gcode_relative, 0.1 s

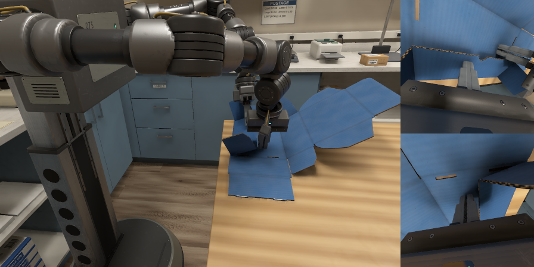R 601 -21 17, -3 26 -97, -100 -9 0, 3. L 555 85 40, 11 -41 -90, 4 -91 42, 0. Base. Camera 533 -710 413, -16 87 -46, 99 16 -4

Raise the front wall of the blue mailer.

T1 G91 G1 X0.0 Y0.0 Z0.0 A0.0 B0.0 C0.0 S6.8
T2 G91 G1 X-5.2 Y0.0 Z7.2 A-0.5 B-0.5 C0.5 S0.0
